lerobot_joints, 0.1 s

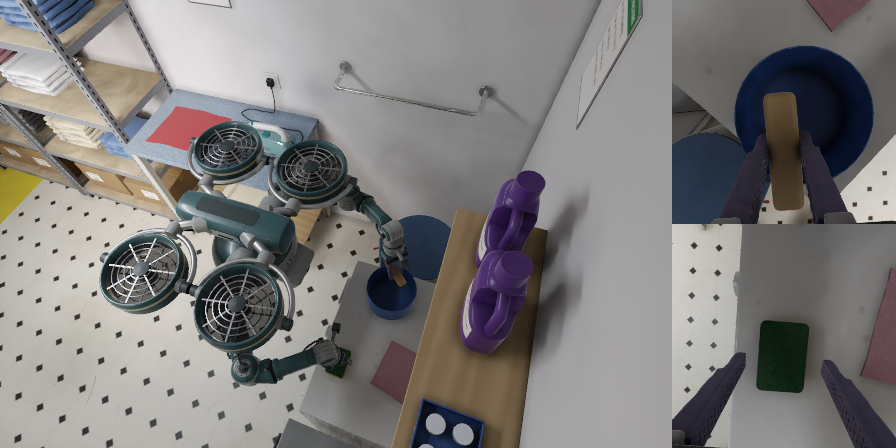R joints 81 54 -80 93 -86 86 -51, 371 -211 84, 0 21 -98, 100 -1 0, 80. L joints 92 21 -79 59 -93 89 -6, 473 117 147, 14 -15 -98, -69 -73 1, 29. Torso joints 547. Camera 597 -506 1449, -26 48 -84, 93 36 -8
{"right_j1.pos": 81.2, "right_j2.pos": 53.5, "right_j3.pos": -79.9, "right_j4.pos": 93.0, "right_j5.pos": -85.9, "right_j6.pos": 85.6, "right_j7.pos": -50.9, "right_grip.pos": 100, "left_j1.pos": 91.9, "left_j2.pos": 21.1, "left_j3.pos": -78.8, "left_j4.pos": 58.6, "left_j5.pos": -92.8, "left_j6.pos": 89.4, "left_j7.pos": -6.1, "left_grip.pos": 37, "t1.pos": 546.9}

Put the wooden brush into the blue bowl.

{"right_j1.pos": 81.2, "right_j2.pos": 53.5, "right_j3.pos": -79.9, "right_j4.pos": 92.9, "right_j5.pos": -85.9, "right_j6.pos": 85.6, "right_j7.pos": -50.9, "right_grip.pos": 100, "left_j1.pos": 93.4, "left_j2.pos": 12.1, "left_j3.pos": -78.9, "left_j4.pos": 40.4, "left_j5.pos": -93.0, "left_j6.pos": 88.6, "left_j7.pos": -17.1, "left_grip.pos": 33, "t1.pos": 546.9}
